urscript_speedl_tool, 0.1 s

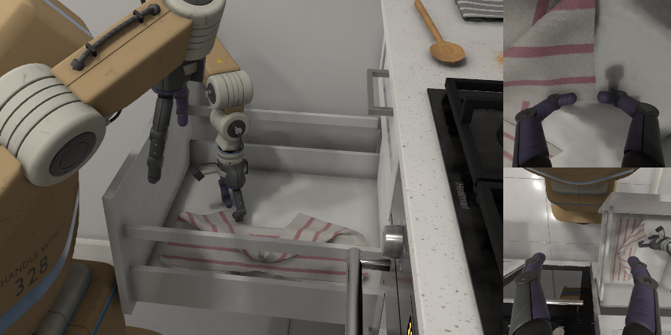R -114 411 691, -12 99 2, 15 0 99, 126, tips 0 -74 146, 0 74 147. L -46 807 1044, 0 100 0, -37 0 93, 28, tips 0 22 130, 0 -22 130. Camera 1245, 0 55 84, 100 0 0

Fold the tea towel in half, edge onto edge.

speedl(in_tool([0.000, 0.000, 0.000, 0.00, 0.00, 0.00]), a=5) # right
rq_move(0) # right
set_thumb([0.000, 0.000, 0.000]) # right
set_index([0.000, 0.000, 0.000]) # right
speedl(in_tool([0.002, -0.021, 0.001, 0.00, 0.00, 0.00]), a=5) # left
rq_move(209) # left
set_thumb([0.000, -0.014, -0.001]) # left
set_index([0.000, 0.026, -0.002]) # left
